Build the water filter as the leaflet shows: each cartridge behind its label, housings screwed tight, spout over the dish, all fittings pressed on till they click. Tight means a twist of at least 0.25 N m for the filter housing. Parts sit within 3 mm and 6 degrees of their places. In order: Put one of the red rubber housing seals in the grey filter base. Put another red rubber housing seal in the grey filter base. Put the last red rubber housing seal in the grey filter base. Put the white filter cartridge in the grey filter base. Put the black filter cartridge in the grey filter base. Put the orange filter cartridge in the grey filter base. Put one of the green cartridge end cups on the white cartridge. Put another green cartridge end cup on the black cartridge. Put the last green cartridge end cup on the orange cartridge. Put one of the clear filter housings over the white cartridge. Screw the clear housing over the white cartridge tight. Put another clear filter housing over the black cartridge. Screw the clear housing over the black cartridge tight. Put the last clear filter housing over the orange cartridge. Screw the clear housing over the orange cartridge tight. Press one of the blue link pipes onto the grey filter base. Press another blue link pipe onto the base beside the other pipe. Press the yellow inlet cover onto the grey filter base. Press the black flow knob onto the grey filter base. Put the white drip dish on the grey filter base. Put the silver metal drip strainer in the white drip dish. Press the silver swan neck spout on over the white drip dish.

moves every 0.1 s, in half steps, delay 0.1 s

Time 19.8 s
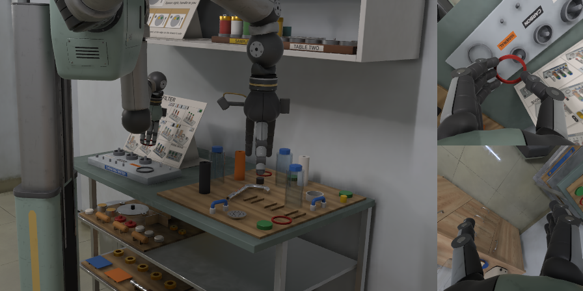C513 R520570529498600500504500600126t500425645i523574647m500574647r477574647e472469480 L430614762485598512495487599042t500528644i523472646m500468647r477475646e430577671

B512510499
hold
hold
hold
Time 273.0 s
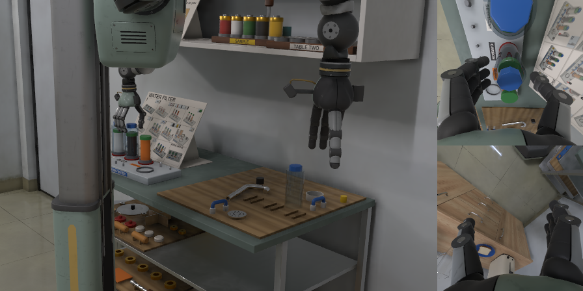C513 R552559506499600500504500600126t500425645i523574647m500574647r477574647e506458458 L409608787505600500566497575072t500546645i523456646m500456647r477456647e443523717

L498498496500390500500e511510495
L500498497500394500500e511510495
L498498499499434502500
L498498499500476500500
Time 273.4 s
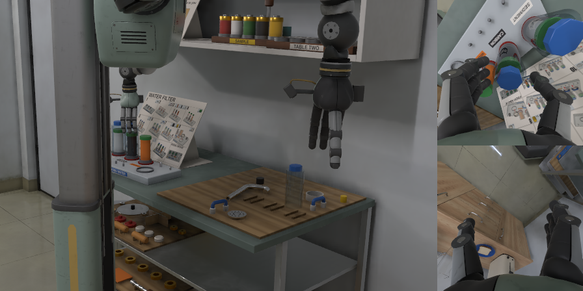C513 R552559506499600500504500600126t500425645i523574647m500574647r477574647e506458458 L409608787503600503494498600072t500546645i523456646m500456647r477456647e445526715

L496498499500496500500
hold
hold
L501498498500504500500t500498500i500502500m500501500r500501500
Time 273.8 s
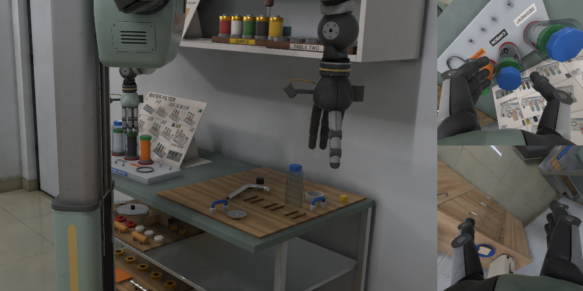C513 R552559506499600500504500600126t500425645i523574647m500574647r477574647e506458458 L408608787503600502489498599072t500546645i523456646m500456647r477456647e445525716

L500498500500506500500t500495500i500505500m500505500r500505500
L500498500501506498500t500491500i500508500m500508500r500508500
L500498500501510498500t500489500i500511500m500511500r500511500
L500498500500526500500t500488500i500512500m500512500r500512500
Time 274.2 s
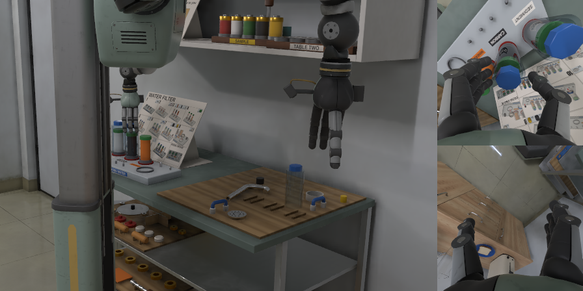C513 R552559506499600500504500600126t500425645i523574647m500574647r477574647e506458458 L409608787503600503493498600062t500541645i523462646m500461647r477461647e445525716

L498498499500546500500t500499500i500499500m500501500r500499500
L497498500502574501500t500495499i500500499m500504499r500500499
L497498500502598501500t500487497i500504499m500509498r500503499
L500498500500608500500t500482495i500508498m500512498r500508498
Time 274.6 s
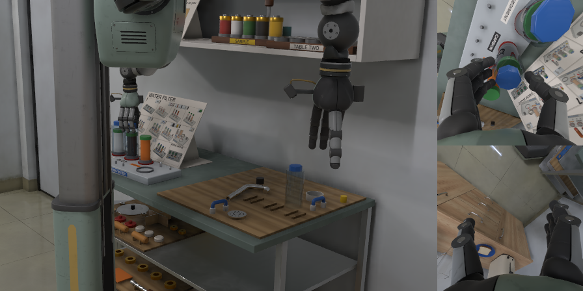C513 R552559506499600500504500600126t500425645i523574647m500574647r477574647e506458458 L409608787504600501527498596057t500536645i523466646m500461647r477466647e444528714

L498498499501610498500t500484496i500507499
L500498497501610498500t500480495i500513498m500519497r500510499
L498498499503610500500t500481495
L498498499503610500500i500512498
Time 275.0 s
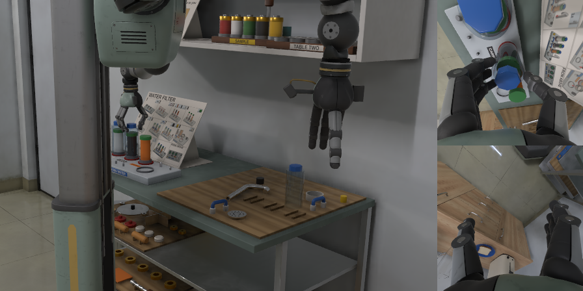C513 R552559506499600500503500600126t500425645i523574647m500574647r477574647e506458458 L410608787503600498593498536053t500532644i523468646m500461647r477469646e442533710

L498498499501610498500
L497498500500610500500t500480495
L497498500501610498500
L497498500501610498500
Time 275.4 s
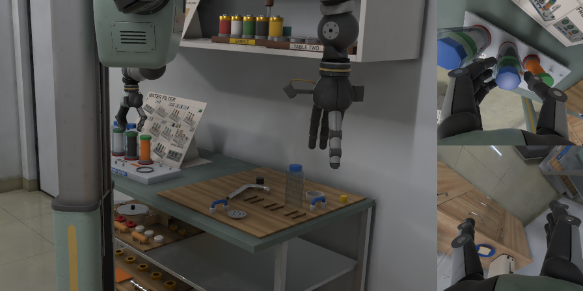C513 R552559506499600500503500600126t500425645i523574647m500574647r477574647e506458458 L409608786501600495590497456053t500533644i523469646m500462647r477470646e439537705

L499498502501610498500
L499498502501610498500
L499498502501610498500
L499498502501610498500e478494496
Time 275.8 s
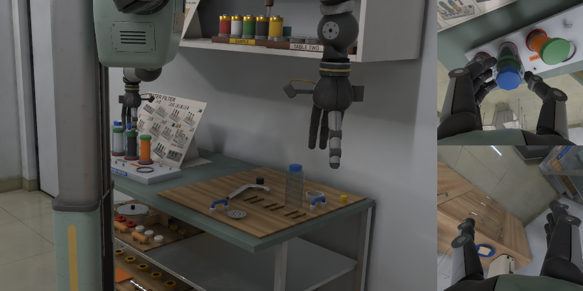C513 R552559506499600500503500600126t500425645i523574647m500574647r477574647e506458458 L409608786498600496527497404053t500533645i523469646m500463647r477471646e436538703

L500498500501610498500
L500498500501608498500
L499498502501608498500
L502498501501610498500
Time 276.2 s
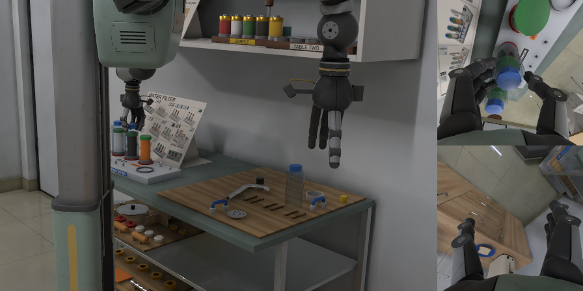C513 R552559506499600500503500600126t500425645i523574647m500574647r477574647e506458458 L408608786496600499447497415053t500533645i523470646m500463647r477471646e432537703

L502498501501610498500
L502498501500610497500i500508498m500516497r500506498
L502498501500610497500
L502498501501610498500
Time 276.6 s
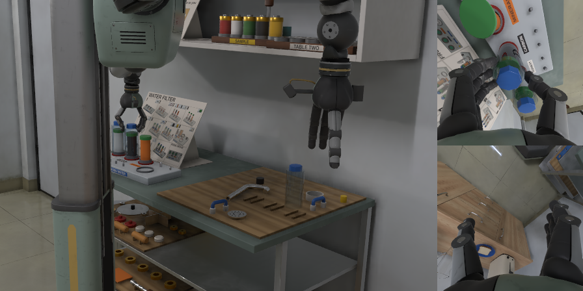C513 R552559506499600500504500600126t500425645i523574647m500574647r477574647e506458458 L408609787497600502402497482053t500534645i523470646m500463647r477471646e426531705

L502498501501610498500
L502498501501610498500
L502498501501606498500
L502498501500600500500e499464522
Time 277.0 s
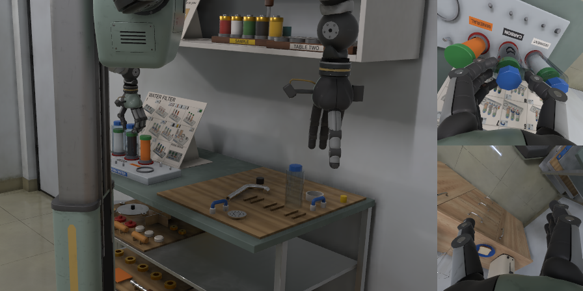C513 R552559506499600500504500600126t500425645i523574647m500574647r477574647e506458458 L408609787500600504420497560053t500534645i523470646m500463647r477471646e422522709

L502498501500590500500
L501498498501574498500
L501498498501558498500e505484511
L500498500500544500500e505492506
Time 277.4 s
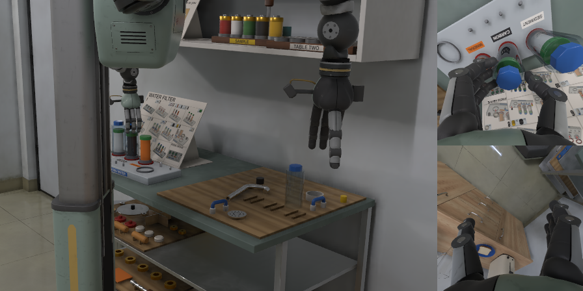C513 R552559506499600500504500600126t500425645i523574647m500574647r477574647e506458458 L408609787502600503471497596053t500534645i523470646m500463647r477471646e422516713

L500498500500534500500e503502500
L500498500500528500500
L498498499500522500500
L498498499500520500500e500504497
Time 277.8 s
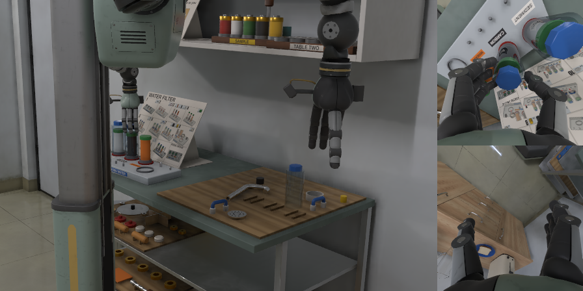C513 R552559506499600500504500600126t500425645i523574647m500574647r477574647e506458458 L408609787503600502496498600053t500533645i523469646m500463647r477471646e423515714

L498498499500520500500
L498498499500520500500e500504497
L498498499500522500500
L498498499501524498500
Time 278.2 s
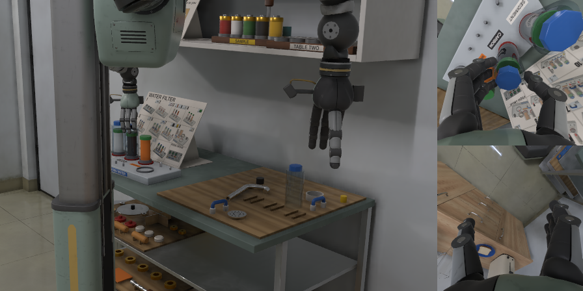C513 R552559506499600500504500600126t500425645i523574647m500574647r477574647e506458458 L409609787503600502512498599053t500533645i523469646m500463647r477471646e423515714

L498498499501524498500
L498498499500522500500e502502501
L498498499500522500500
L498498499500522500500e500504497
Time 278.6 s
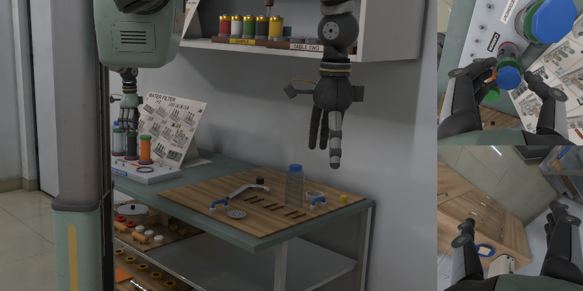C513 R552559506499600500504500600126t500425645i523574647m500574647r477574647e506458458 L409609787504600501527498596053t500533645i523469646m500462647r477471646e423515714

L498498499500522500500
L498498499500522500500
L498498499500522500500
L498498499500514500500
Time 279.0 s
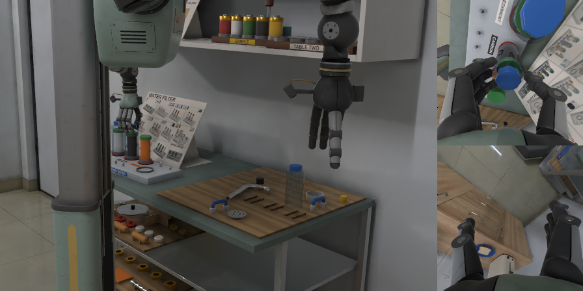C513 R552559506499600500504500600126t500425645i523574647m500574647r477574647e506458458 L409609787504600500545498589053t500533645i523469646m500462647r477471646e423515714

hold
hold
L498498499500496500500t500484496i500507499m500513498r500506499
L498498499500494500500t500495499i500502500m500504500r500502500
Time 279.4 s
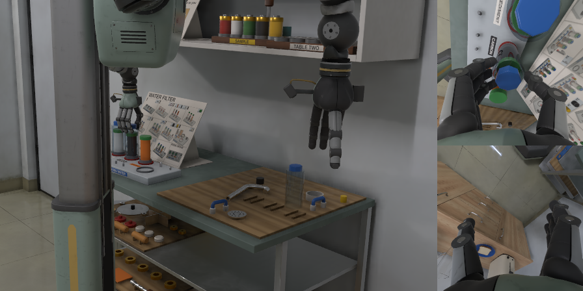C513 R552559506499600500504500600126t500425645i523574647m500574647r477574647e506458458 L409609787504600500548498588053t500533645i523469646m500462647r477470646e423514715

L498496496500494500500t500501500i500499500m500499500r500499500
L498498496500492500500
L498498496500492500500t500501500i500499500r500499500
L498498496500490500500i500499500m500499500r500499500
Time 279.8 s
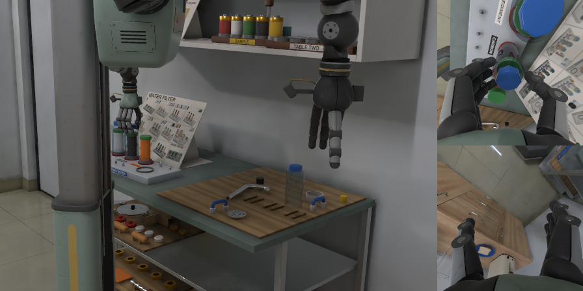C513 R552559506499600500504500600126t500425645i523574647m500574647r477574647e506458458 L409609787504600501544498590057t500535645i523468646m500461647r477469646e423515714

L498498496500478500500t500503500i500497500m500497500r500497500
L498498496500460500500t500508500i500492500m500493500r500492500
L497498498500432500500t500512500i500489501m500491500r500489501
L497498498501406498500t500509500m500494500e496538478
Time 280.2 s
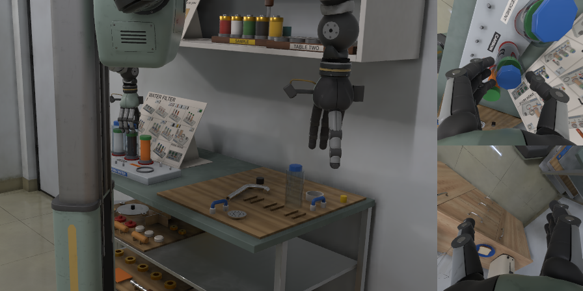C513 R552559506499600500504500600126t500425645i523574647m500574647r477574647e506458458 L409609787503600501521498598065t500539645i523463646m500457647r477464646e422517713

L497498498501396498500t500505500i500495500m500498500r500494500
L498500496498392499500m500501500e509546474
L500498497498394499500m500502500
L500498497500392500500m500503500
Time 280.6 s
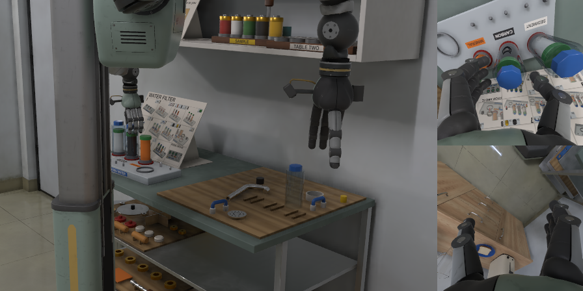C513 R552559506499600500504500600126t500425645i523574647m500574647r477574647e506458458 L409609787502600503455498589075t500545645i523457647m500453647r477457647e423525708

L498498499500394500500
L498500499500396500500
L500498497500412500500
L500498497500434500500
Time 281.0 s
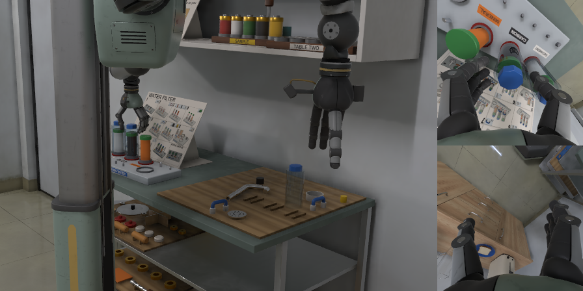C513 R552559506499600500504500600126t500425645i523574647m500574647r477574647e506458458 L409609787499600503402498521073t500546645i523456646m500455647r477456646e427533704

L497500498500464500500
L497498498500490500500
L498498499
L498498499500500500500
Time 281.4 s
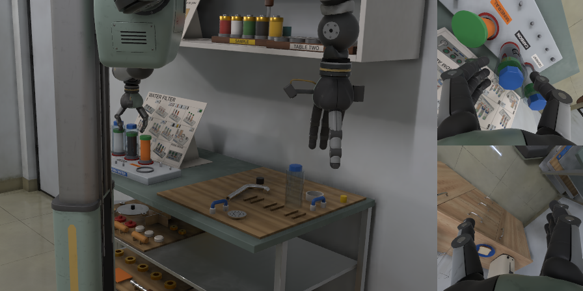C513 R552559506499600500504500600126t500425645i523574647m500574647r477574647e506458458 L409609787498600503400498498072t500546645i523456646m500455647r477456646e430536702

Lt500498500i500502500m500501500r500502500
L497498500500504500500t500495500i500505500m500505500r500505500
L496498499500506500500t500491500i500509500m500508500r500509500
L496498499500508500500t500489500i500511500m500511500r500511500
L494500498500508500500t500488500i500512500m500512500r500512500
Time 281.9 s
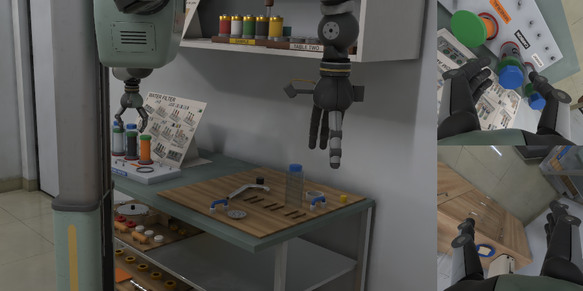C513 R552559506499600500504500600126t500425645i523574647m500574647r477574647e506458458 L409609787498600503400498500065t500542645i523460646m500459647r477460646e429536703

L496498499500508500500t500498500i500501500m500501500r500501500
L496498499500508500500t500492498i500502499m500504499r500502499
L497498498500514500500t500484496i500504499m500509498r500504499
L498498499500520500500t500480494i500508498m500513497r500508498e501500498
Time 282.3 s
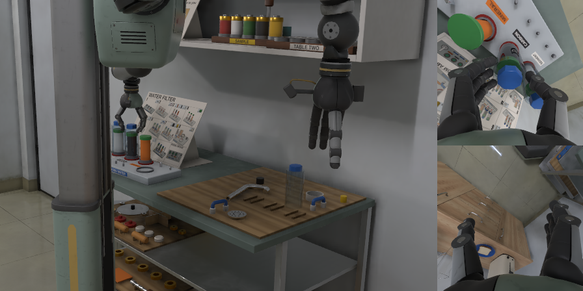C513 R552559506499600500504500600126t500425645i523574647m500574647r477574647e506458458 L408609787498600502400498505056t500537645i523468647m500463647r477468647e429535703

L498498499500522500500
L500498497501522498500t500479495i500512498m500518497r500509499
L498496499501524498500r500508499
L498496499500522500500
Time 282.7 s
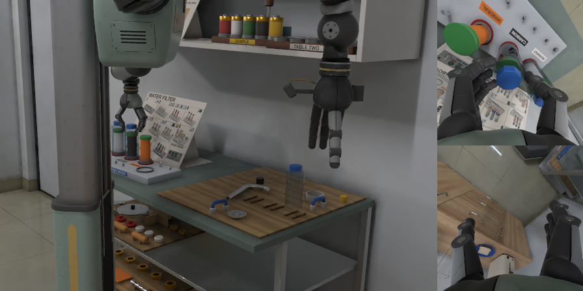C513 R552559506499600500504500600126t500425645i523574647m500574647r477574647e506458458 L408609787499600503402498521053t500534644i523468646m500463647r477471645e428534703

L498496499500522500500
L498496499500522500500
L498496499500518500500
L498496499500514500500
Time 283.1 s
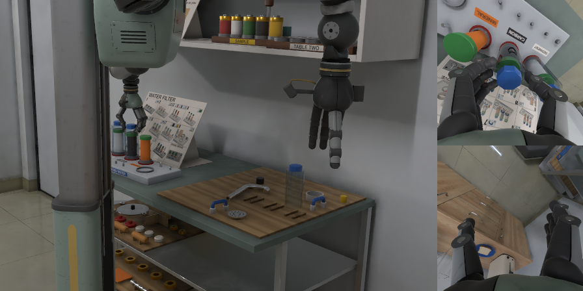C513 R552559506499600500504500600126t500425645i523574647m500574647r477574647e506458458 L408609787499600503407498536053t500534644i523469646m500463647r477472646e427532704

L497498498500498500500
hold
hold
hold
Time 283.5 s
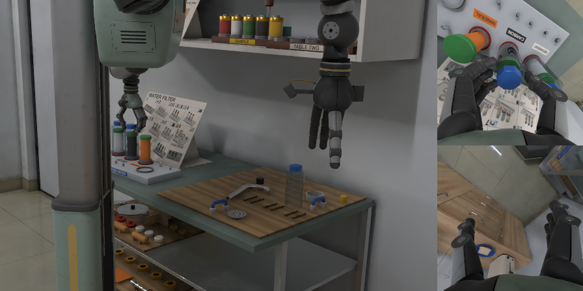C513 R552559506499600500504500600126t500425645i523574647m500574647r477574647e506458458 L408609787499600503407498537053t500534644i523469646m500463647r477472646e427532704

hold
Lt500483496i500509499m500514498r500505499
Lt500493499i500503500m500505500r500502500
Lt500501500i500499500m500499500r500499500
hold
Lt500501500i500499500r500499500
Lt500501500m500499500
Lt500502500i500498500m500498500r500498500
Lt500507500i500492500m500494500r500491500
Lt500510500i500487500m500491500r500484500
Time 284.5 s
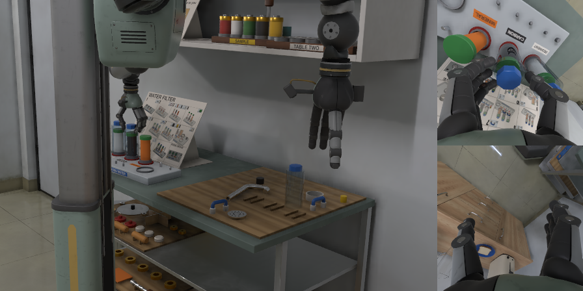C513 R552559506499600500504500600126t500425645i523574647m500574647r477574647e506458458 L408609787499600503407498538059t500537645i523466646m500460647r477469646e427532704

Li500490500m500493500r500486500
Lt500505500i500495500m500497500r500493500
Lm500501499
Lm500502499
Lm500503500
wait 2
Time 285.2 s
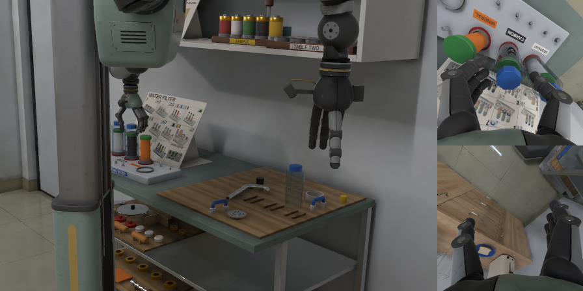C513 R552559506499600500504500600126t500425645i523574647m500574647r477574647e506458458 L408609787499600503408498538072t500545645i523456647m500456647r477456646e427532704

hold
hold
L498494499
L500492500
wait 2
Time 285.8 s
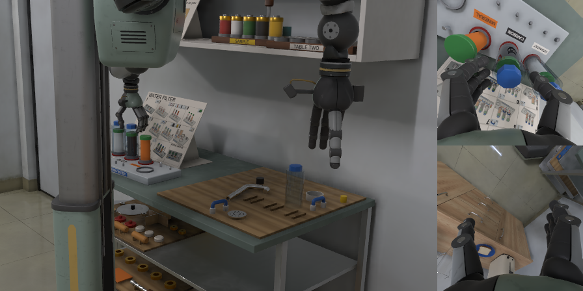C513 R552559506499600500504500600126t500425645i523574647m500574647r477574647e506458458 L408608787499600503408498538071t500545645i523456647m500456647r477456646e427532704

hold
L497474498t500502500i500499500m500499500r500499500
L500452497
L506450495503500500500
L518456488507500500500
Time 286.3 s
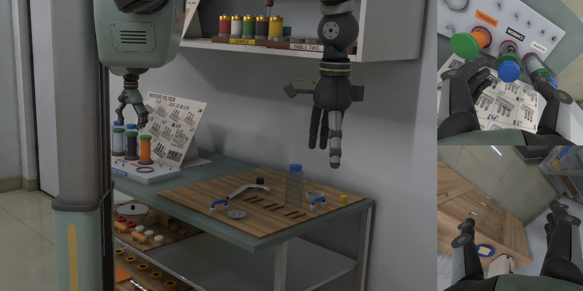C513 R552559506499600500504500600126t500425645i523574647m500574647r477574647e506458458 L409603787499600503408498538072t500546645i523456647m500456647r477455646e428533704

L541466478512500501500
L562472469516500502500
L578484457520498500500
L588494450521498498500e604572432
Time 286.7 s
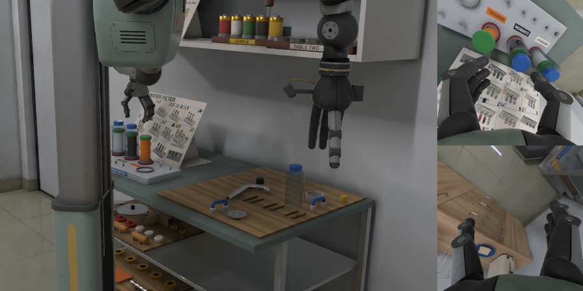C513 R552559506499600500504500600126t500425645i523574647m500574647r477574647e506458458 L417595784498599512408494538073t500547645i523455646m500456647r477455646e439543699

L580498454517498497500e586556432
L565498465513500499500e560536447
L533500482507500497500e529518474
L509502494
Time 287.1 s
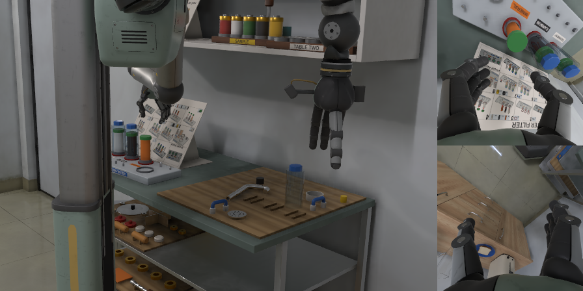C513 R553559506499600500503500600126t500425645i523574647m500574647r477574647e506458458 L434594775498597526407489535073t500547645i523455646m500456647r477455646e457555685

hold
hold
hold
hold
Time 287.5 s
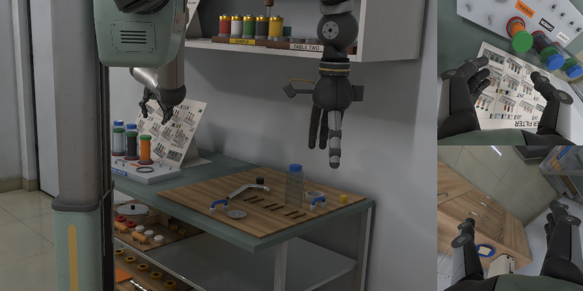C513 R552559506499600500504500600126t500425645i523574647m500574647r477574647e506458458 L435594775499597526407490535073t500547645i523455646m500456647r477455646e458556684

L498500499
L498502499
hold
hold
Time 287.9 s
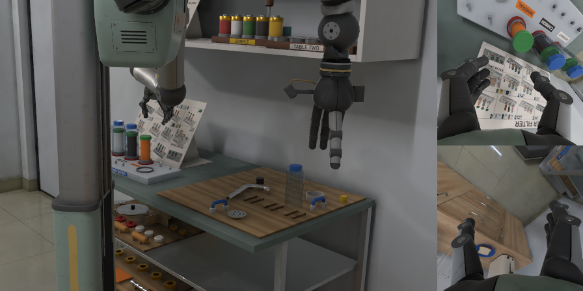C513 R553559506499600500504500600126t500425645i523574647m500574647r477574647e506458458 L436595774499597526407490535073t500547645i523455646m500456647r477455646e458556684

hold
hold
B495495500
B485485500
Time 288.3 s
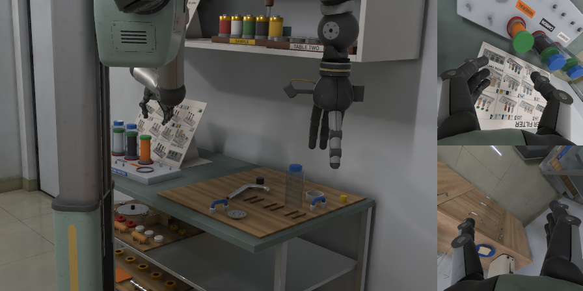C513 R552559506499600500504500600126t500425645i523574647m500574647r477574647e506458458 L436595774499597526407490535073t500547645i523455646m500456647r477455646e458556684

L494498495 B473474500
B466467500
B461462500
B461462500
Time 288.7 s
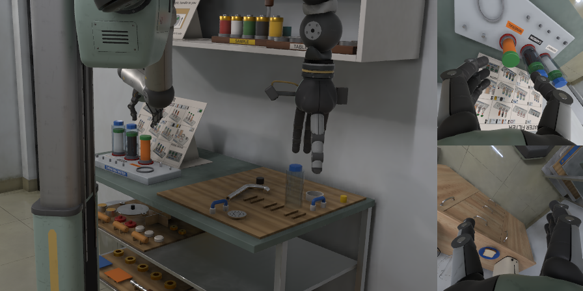C513 R540559495499600500504500600126t500425645i523574647m500574647r477574647e495458448 L423595763499597526407490535073t500547645i523455646m500456647r477455646e448556675

B466467501
B475476501
B486486500
hold
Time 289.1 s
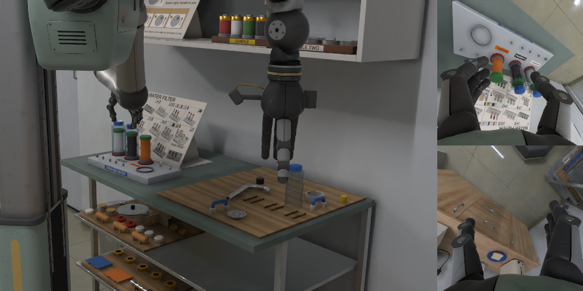C513 R525559481499600501503499600126t500425645i523574647m500574647r477574647e481458435 L408594749500596526407490535073t500547645i523455646m500456647r477455646e432556661

hold
hold
L498498499
hold
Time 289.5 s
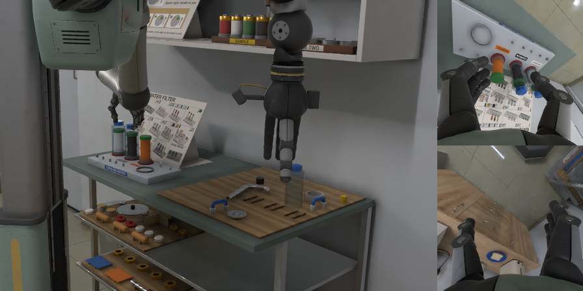C513 R527559483498600500503500600126t500425645i523574647m500574647r477574647e480458434 L410595751499597526407490535073t500547645i523455646m500456647r477455646e431556660

hold
hold
hold
hold
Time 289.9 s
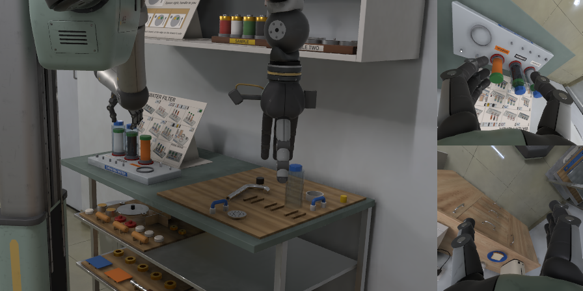C513 R526559482499600500503500600126t500425645i523574647m500574647r477574647e480458434 L409595750500597526407490535073t500547645i523455646m500456647r477455646e431556660

hold
L526502492
L556508481
L584516472498498499500
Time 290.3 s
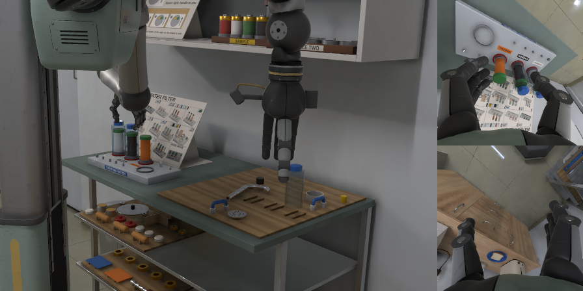C513 R526559482499600500503500600126t500425645i523574647m500574647r477574647e480458434 L413596749500597526407490535073t500547645i523455646m500456647r477455646e432556659

L603522466497498498500
L616522463495500496500
L617522461494500495500
L617520461494498495500
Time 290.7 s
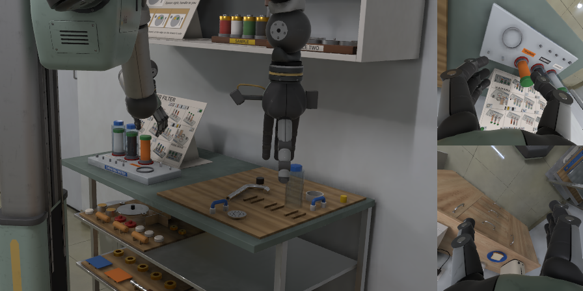C513 R526559482499600500503500600126t500425645i523574647m500574647r477574647e480458434 L437600742500597523406492534073t500547645i523455646m500456647r477455646e439560650

L618518460494500495500
L618514457492500494500
L619514455489500495500
L616510453490500497500
